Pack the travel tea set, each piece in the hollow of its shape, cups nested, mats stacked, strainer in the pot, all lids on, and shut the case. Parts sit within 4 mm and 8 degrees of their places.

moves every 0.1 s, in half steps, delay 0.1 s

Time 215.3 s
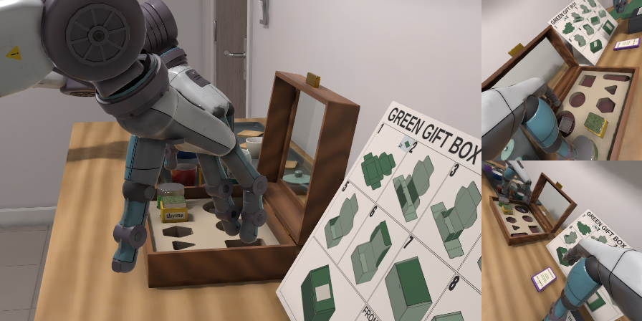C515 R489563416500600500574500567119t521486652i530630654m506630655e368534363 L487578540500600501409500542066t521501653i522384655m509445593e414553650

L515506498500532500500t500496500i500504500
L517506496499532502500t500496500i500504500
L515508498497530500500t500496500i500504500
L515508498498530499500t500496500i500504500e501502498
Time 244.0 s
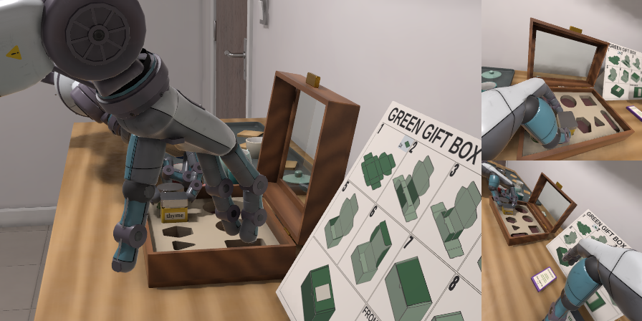C515 R489563416500600500574500567119t521486652i530630654m506630655e368534363 L474588532513570430402500482022t522471653i522412654m509444578e396550671

L500502500
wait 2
Lt501493499i501507499
Lt500498500i500502500
Lt500501500i500499500
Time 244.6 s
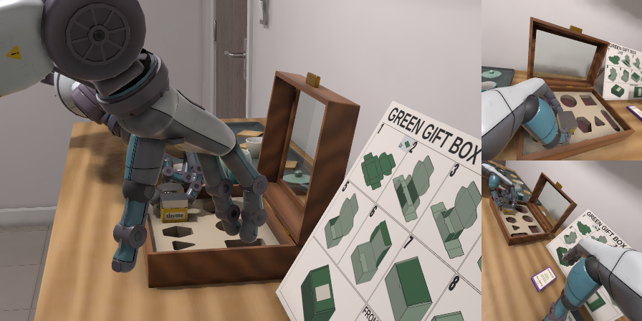C515 R489563416500600500574500567119t521486652i530630654m506630655e368534363 L474588532513570430402500482023t522471653i522412654m509444578e396551671

hold
Lt500501500i500499500
hold
L502500501t500503500i500497500
Lt500503500
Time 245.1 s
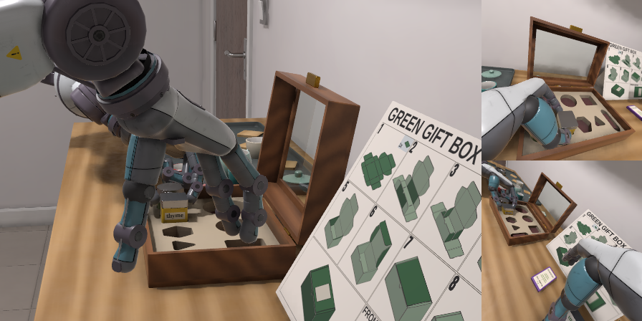C515 R489563416500600500574500567119t521486652i530630654m506630655e368534363 L474589532513570430402500482026t522473653i522410654m509444578e396551671

Lt500503500m500500502
Lt500502500m500501507
Lt500502500m500500507
Li499499500m500500507
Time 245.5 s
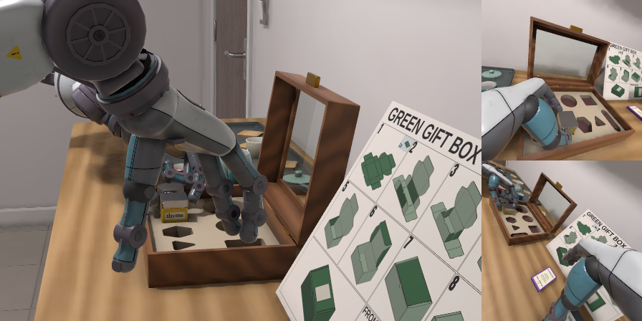C515 R489563416500600500574500567119t521486652i530630654m506630655e368534363 L474589532513570430402500482030t522476653i522408654m509445583e396551671

Lm500500507
Lm500501506
Lm500501504
hold
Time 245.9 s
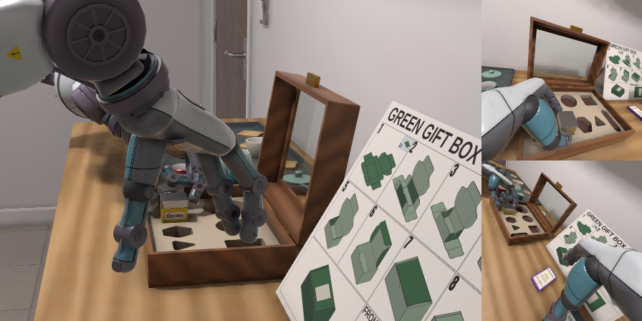C515 R489563416500600500574500567119t521486652i530630654m506630655e368534363 L474589532513570430402500482031t522477653i522407654m509446592e396551671

Lm500500501
hold
L500494500
L501486498
L500478497e503482500
L498474499501500498500t500499500i500501500
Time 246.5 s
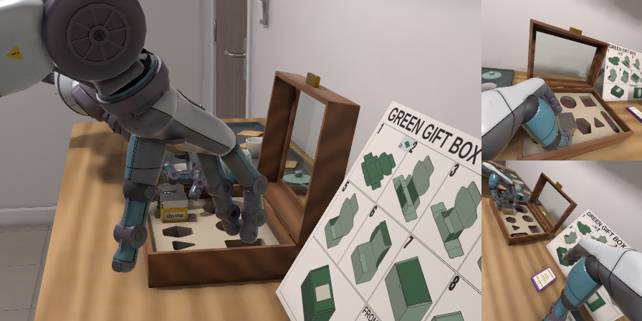C515 R489563416500600500574500567119t521486652i530630654m506630655e368534363 L475587532513570430402500482031t522477653i522407654m509446592e396550671

L500476497510500501500i500500501
L500482494519500503500t500496500i500504500m500500499
L502486489524500506500t500499500i500501500m500500501
L502490489529500507500t500496500i501504500m500500501e542438465
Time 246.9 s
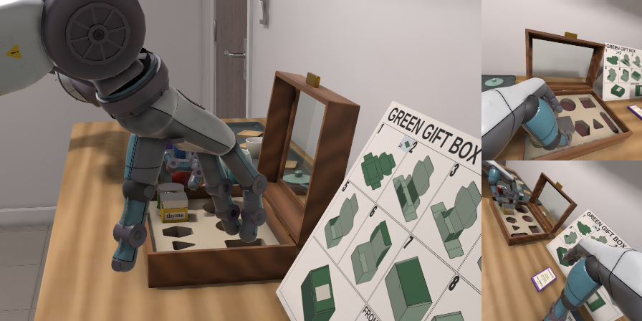C515 R489563417500600500574500567119t521486652i530630654m506630655e368534363 L474582531512576437402501482028t522475653i522409655m509446592e399544670

L502490489532500506500t500494500i501506500
L504490490532500506500t500491500i501509500
L502490489532500506500t500490500i501510500
L501492487532500506500t500490500i501511500e539440446
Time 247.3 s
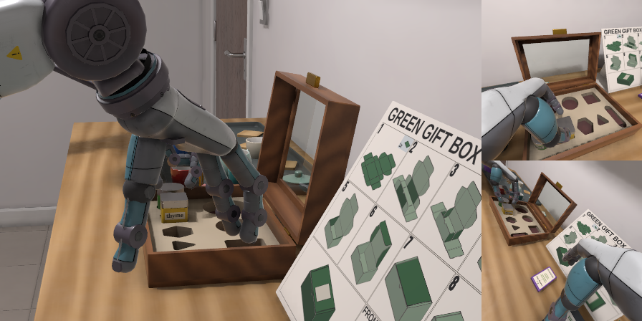C515 R489563416500600500574500567119t521486652i530630654m506630655e368535363 L475581530508589455402500482017t522468653i523416655m509446593e407532661

L502490489532500506500t499490500i501511500
L502492489532500506500t499498500i500505500
L502498489532500506500t500497500i501505500
L502500489532502506500t500496500i501505500
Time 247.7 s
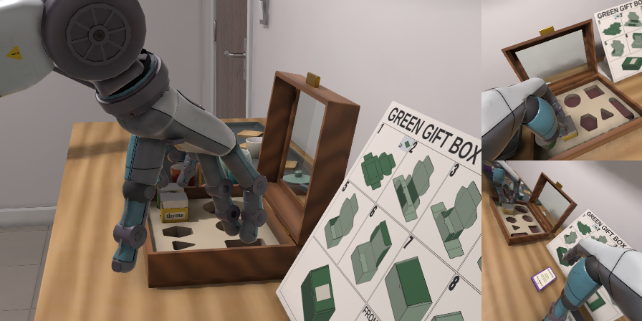C515 R489563416500600500574501567119t521486652i530630654m506630655e368534363 L475580528504597476402500482003t521459653i524426655m509446593e415520650

L502506491530500505500t500496500e528460444
Re500498500 L500510494526500504500t500495500i500505500
L501508496519500503500t500495500i500505500e516480464
L498510499513500503500
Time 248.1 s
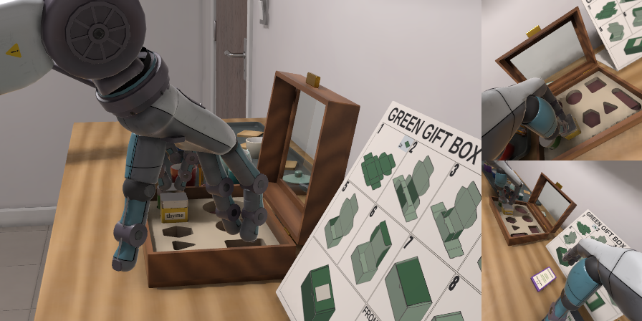C515 R489564416500600500574501567119t521486652i530630654m506630655e368533363 L475582528500600496402500482000t521454653i525432655m509446593e421512638

L503498500t500495500
L500502500t500497499i501505499m500500499
Lt501492497i502509497m500500497
Lt501489496i502512496m500501496
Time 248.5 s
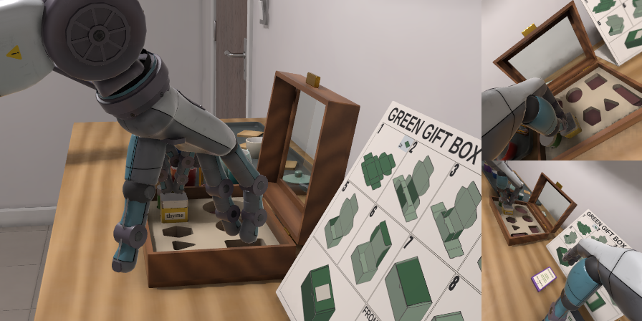C515 R489563416500600500574500567119t521486652i530630654m506630655e368534363 L475582528500600500402500482000t521451653i525435655m509446593e422511635

Lt501485495i502515495m500500496
Lm500500496
Lt501487496i502512495m500500496
L500502500t501494499i501502499m500500496
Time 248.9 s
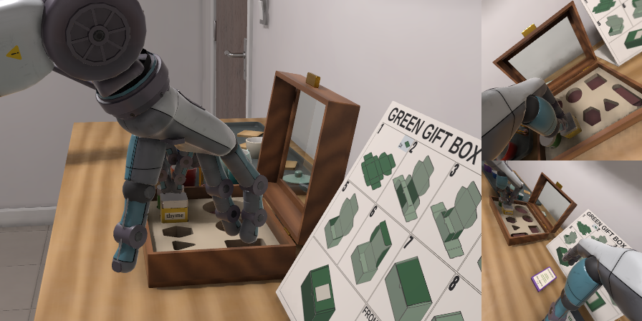C515 R489563416500600500574500567119t521486652i530630654m506630655e368534363 L475582527500600500402500482000t521451653i525437654m509446587e422511635

L500506500t501490498i501507498m500499498
L500508500t502485495i502515495m500499497
L500506500m500500497
L500504500t501493498i501508498m500500497
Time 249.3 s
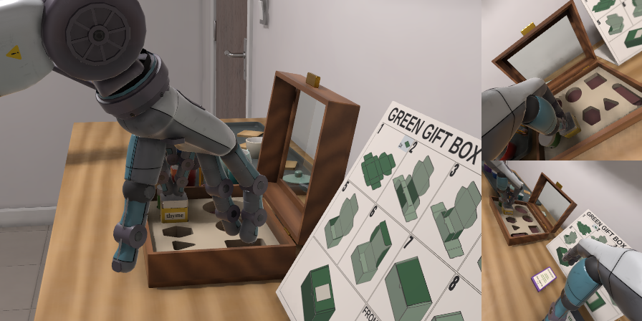C515 R489563416500600500574500567119t521486652i530630654m506630655e368534363 L475583528500600500402500482000t521449653i525435655m509445583e422512635

L499506502t501496499i500504499m500500502
L499508502t501497499i500502499m500500505
L500510500t501496499i500504499m500500506
L500512500t502488496i502513496m500500503
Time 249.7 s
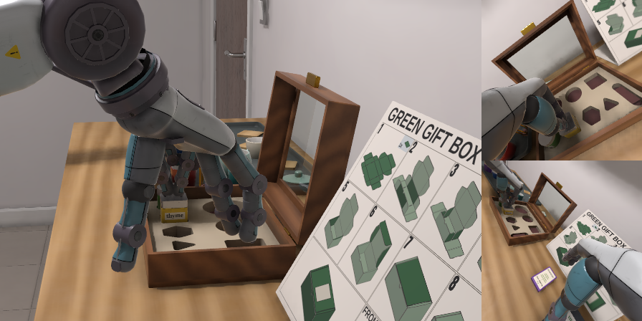C515 R489563416500600500574500567119t521486652i530630654m506630655e368534363 L475583528500600500402500482000t520450653i525434655m509446585e422512635

L500514500t503485495i503516494m500500497
L500516500t502488496i502513496
L500518500t502489496i502511496m500500496
L500520500t502487495i502513495m500499497
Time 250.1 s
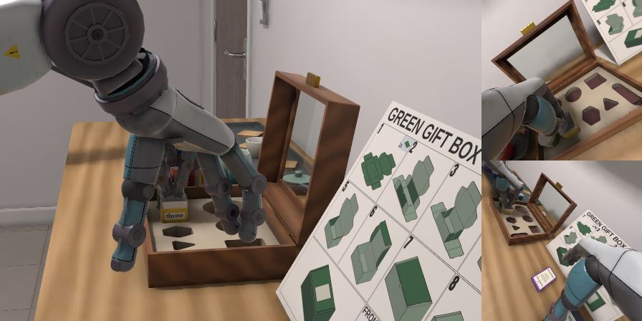C515 R489563416500600500574500567119t521486652i530630654m506630655e368534363 L475583527500600500402500482000t520450653i525435655m509445584e422513635

L502522501m500499497
L499524502t503485495i503515495m500499497
L500502500
L501502498502500501500
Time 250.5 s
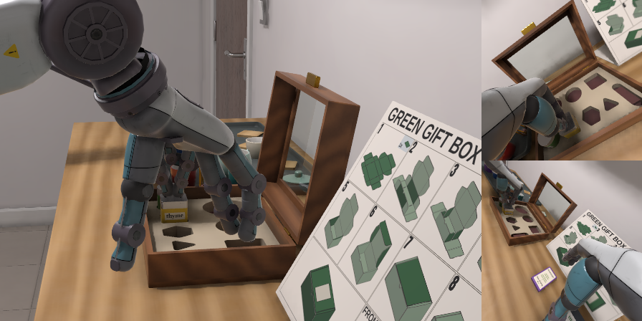C515 R489563416500600500574500567119t521486652i530630654m506630655e368534363 L475583528501600500402500482000t521449653i526435655m509444580e422513635

Lt501492498i500507498
L500502500t501495499i499504499m500501503
Lt501497499i499502499m500501506
Lt502494498i501505498m500501507
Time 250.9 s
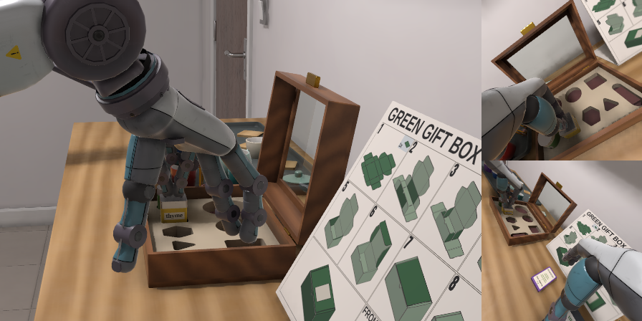C515 R489563416500600500574500567119t521486652i530630654m506630655e368534363 L475583527500600500402500482000t520450653i525435655m509445581e422513635

Lt502487495i502514495m500500503
L499488502t503485495i503516494m500500498
L497468503t503487496i503515495m500500496
L497454516500502500500t503488497i502513496m500500496
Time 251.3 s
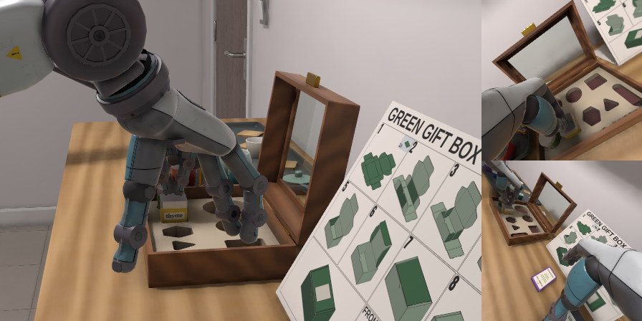C515 R489563416500600500574500567119t521486652i530630654m506630655e368534363 L475582528500600500402500482000t520449653i525435655m509445584e422513635

L494454537t503487496i502514495m500500497e474472536
L493470563500504500500t502489496i501511496m500500499
L491488583t502492498i500505498m500501505
L489500594500506503500t501499499i499497500m500502509e444506584
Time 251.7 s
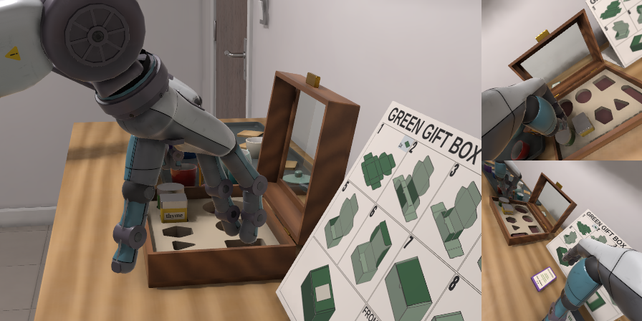C515 R489563416500600500574500567119t521486652i530630654m506630655e368534363 L474574537501600500401501485000t520451654i526437654m509445581e417508642

L488500596500506503500t501498500i499496501m500501509
L486498594500506500500t501499500i499495501m500499507e433508582
L486502594500506500500t501497500
L489500594500506500500t501499499e428512573
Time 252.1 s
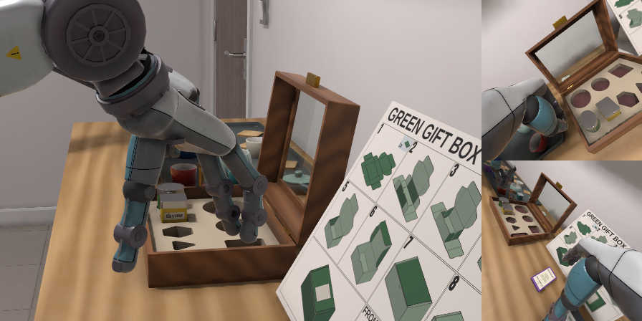C515 R489564416500600500574500567119t521486652i530630654m506630655e368534363 L471574558500600500401500489000t520452654i525436655m509446592e404510661

L488500596500504500500t502498499
L488500596500504500500i500497500e422514567
Re500500500 L488502596500506503500t501497499i499495501
L488500596502506501500t501499500i499492502e417512558
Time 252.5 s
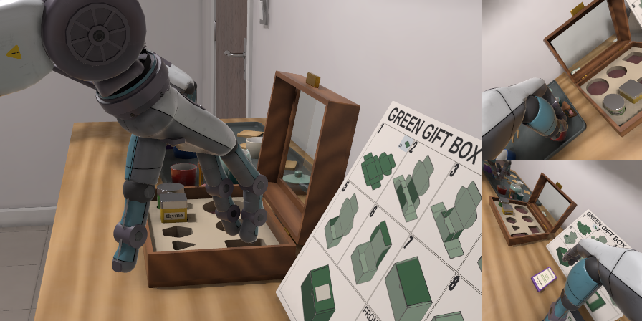C515 R489563416500600500574500567119t521486652i530630654m506630655e368533363 L469573579501600500400501493000t520453654i525436655m509446593e388514677

L488502596500506500500t501498500i499494501
L489494594500506500500t501500500i499494501
L486504594499504502500t501499500i500499500e418516542
L486502594500504500500t501501500i500498500
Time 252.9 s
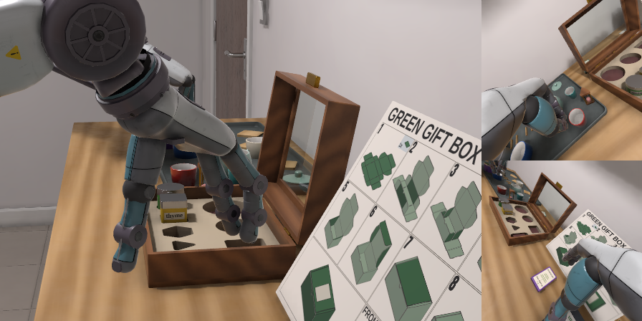C515 R489563416500600500574500567119t521486652i530630654m506630655e368534363 L466574600500600500400500498000t521452654i525434656m509446593e370518689

L488500596500506500500t500499500i499496501
L488502596500506500500t500500499i499496500
L489500594500506500500t500498500i499495501e426516523
L488500593500506500500t501501500i500498500
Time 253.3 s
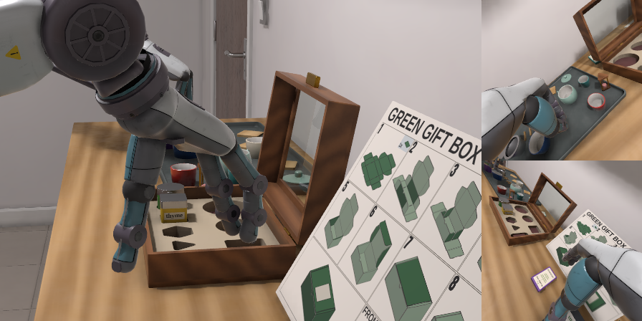C515 R489563416500600500574500567119t521486652i530630654m506630655e368534363 L464574620500600500400500502000t521452653i525433656m509446593e352522697

L486500594500504500500t500499500
L485502596500504500500t500501500i499496500
L488500596500506500500t500499499i499496500e438510510
L486500594502506501500i499496500
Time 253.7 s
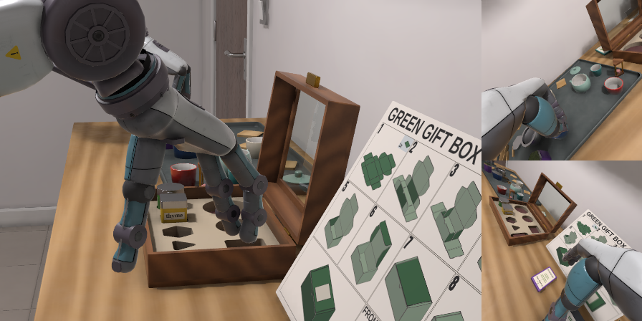C515 R489563416500600500574500567119t521486652i530630654m506630655e368534363 L461574641500600500400500506000t521453654i525435655m509446593e337526700

L486498594502504501500t500498500i499495501
L489502594500504500500t500499500i499496500
L490504593500506500500t500498500i499495501
L491516580500506500500t500500499i499493501
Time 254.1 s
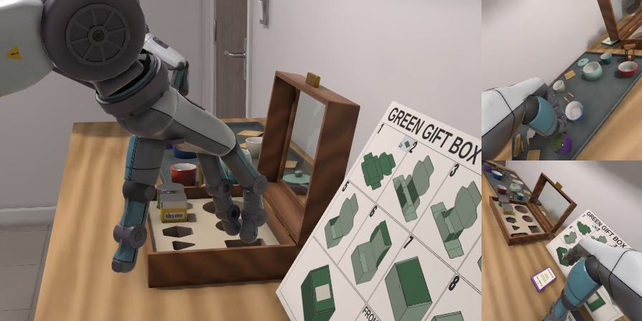C515 R489563416500600500574500567119t521486652i530630654m506630655e368534363 L458574662500600500401500510000t521453654i525435655m509446593e325528702

L493534563t500504500i498490501
L497552537t501507500i499489500
L500562516t500510500i498488499
L499558504t500511500i498485499e499502502
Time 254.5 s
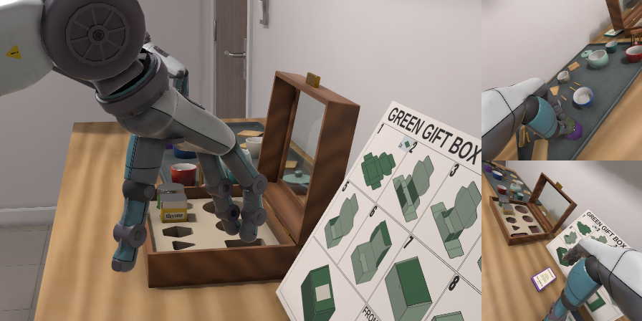C515 R489563416500600500574500567119t521486652i530630654m506630655e368534363 L457583673500600500401500512000t521457653i524427656m509446593e320531702

L497544500t500511500i499488499
L494542500t500512500i497482501
L499542502t500514500i497476501
L502540501t500512500i497472501
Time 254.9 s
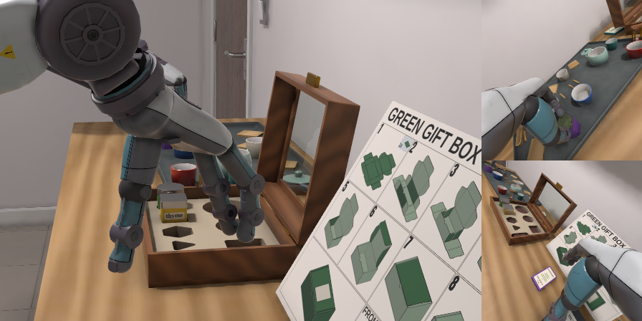C515 R488563416500600500574500567119t521486652i530630654m506630655e368533363 L457586673503600500401503512019t521471653i523419652m509446593e319531702

Lt500507500i497478500
Li499496500
Li500507501
Li501510501
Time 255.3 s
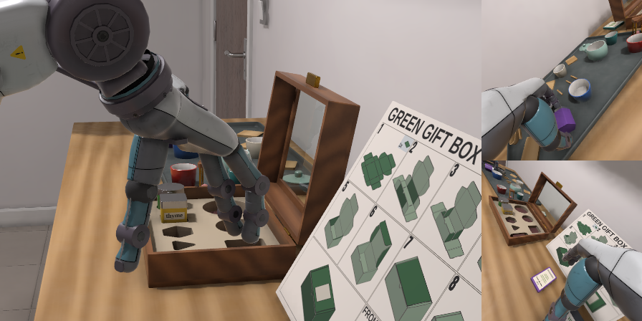C515 R489563417500600500574501567119t521486652i530630654m506630655e368533363 L457591674500600500401500512040t521481653i520395654m509446593e320532702

hold
hold
hold
hold
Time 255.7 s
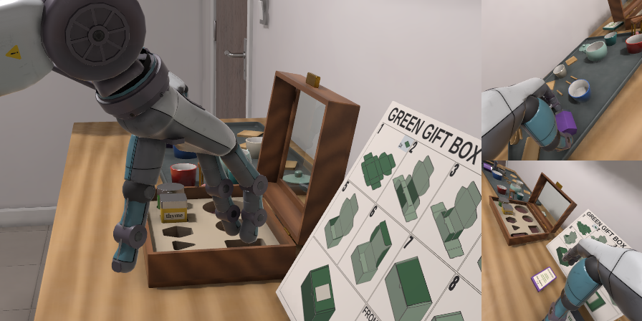C515 R489563416500600500574500567119t521486652i530630654m506630655e368533363 L457591673500600500401500512036t521481653i521403654m509446593e320532702

L498488499
L500474500
L500460500
L500452500
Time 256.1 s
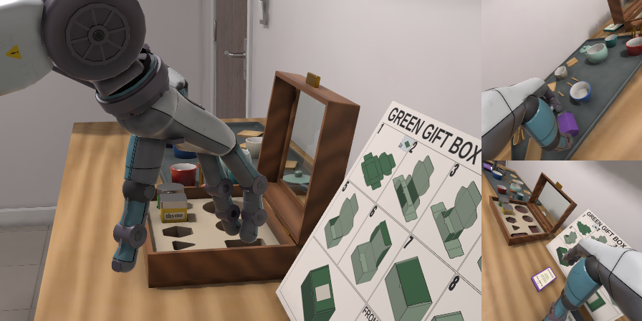C515 R489563416500600500574500567119t521486652i530630654m506630655e368533363 L457587673500600500401500512036t521481653i521403654m509446593e320531702

L503462500503492503500
L505476497506484505500
L507490495508478507500
L508498497508474507500
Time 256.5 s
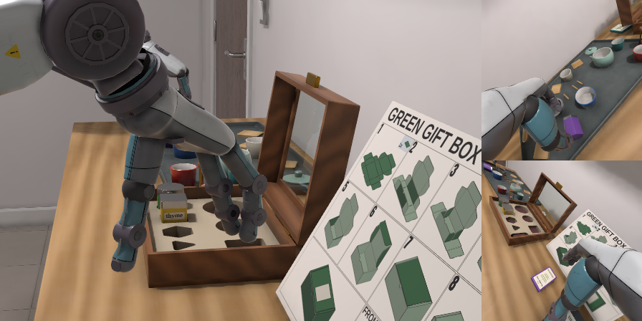C515 R489563416500600500574500567119t521486652i530630654m506630655e368533363 L457580673498600503400498504036t521481653i521403654m509446593e321530702

L510502498510472506500
Re500502500 L510502498510470506500i500499500e534484498
L510502498510470506500
L508502497510470506500
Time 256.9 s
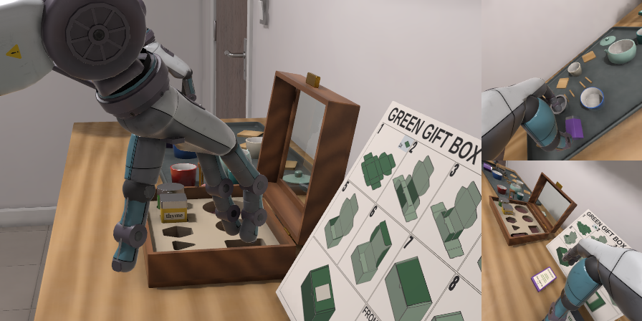C515 R489563416500600500574500567119t521486652i530630654m506630655e368533363 L459580673492599508402493482036t521481653i521403654m509446593e328528702

L508502497510472506500
L510502498512472508500t500501500
L510504498511470509500
L508504497509470508500
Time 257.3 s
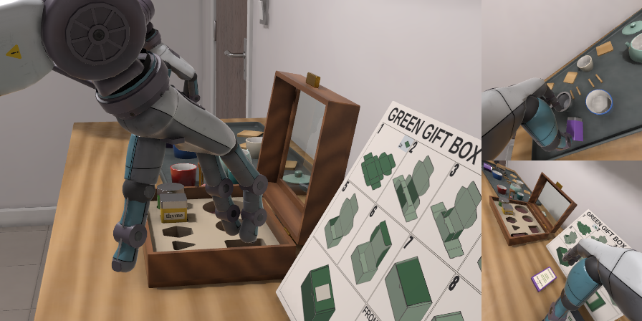C515 R489563416500600500574500567119t521486652i530630654m506630655e368534363 L461580673485598512409491460037t521481653i521403654m509446593e336526701

L507502498510472506500e549482487
L507502498512472508500t500501500i500499500
L508502499511472509500
L510502498509472508500
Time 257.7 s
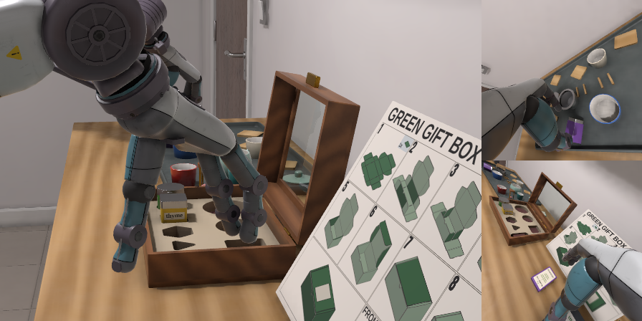C515 R489563416500600500574500567119t521486652i530630654m506630655e368534363 L462581673477596515420490440037t521482653i521402654m509446593e347523698

L510504498509470508500
L510504498512470508500t500501500
L510504498512472508500
L508504497511472509500
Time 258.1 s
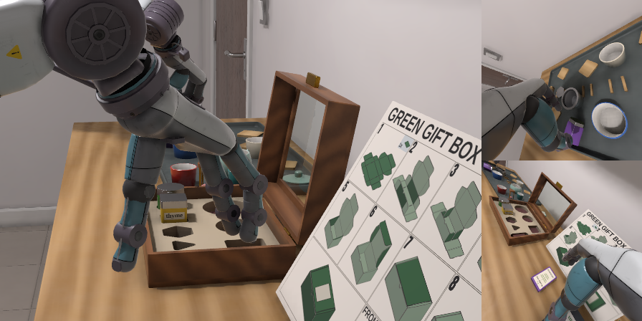C515 R489563416500600500574500567119t521486652i530630654m506630655e368534363 L463581673469594515436491424038t521482653i521402654m509446593e358521694

L508504499509470508500e552490477
L508504499509470508500t500501500i500499500
L508502499509472508500
L507504498511472509500e548484473
